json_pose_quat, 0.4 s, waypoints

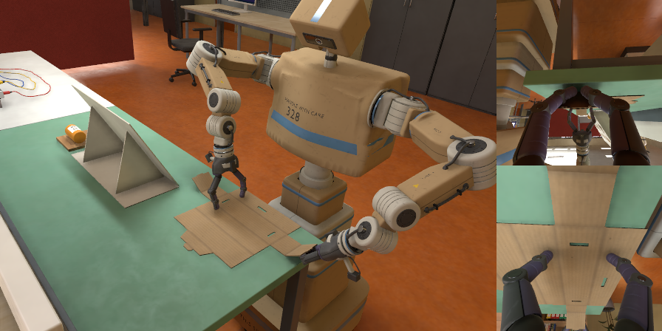R 404 -34 18, 0 21 -98, -100 2 0, 85, tips 0 -50 146, 0 51 145. L 410 280 18, -1 -68 -73, 100 -2 0, 5, tips 0 11 146, 0 -11 146. Base. Camera 1053 690 695, -61 -62 -49, -73 68 6
{"right": {"position": [0.404, -0.034, 0.018], "rotation": [0.074, -0.697, 0.709, 0.074], "gripper": 0.085, "thumb": [0.000, -0.050, 0.146], "index": [0.000, 0.051, 0.145]}, "left": {"position": [0.410, 0.280, 0.018], "rotation": [0.256, 0.664, 0.652, -0.261], "gripper": 0.005, "thumb": [0.000, 0.011, 0.146], "index": [0.000, -0.011, 0.146]}, "base": [0.000, 0.000, 0.000]}

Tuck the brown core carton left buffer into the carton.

{"right": {"position": [0.403, -0.033, 0.008], "rotation": [0.074, -0.697, 0.710, 0.074], "gripper": 0.084, "thumb": [0.000, -0.051, 0.146], "index": [0.000, 0.049, 0.147]}, "left": {"position": [0.410, 0.255, 0.042], "rotation": [0.247, 0.668, 0.656, -0.250], "gripper": 0.010, "thumb": [0.000, 0.014, 0.146], "index": [0.000, -0.013, 0.147]}}
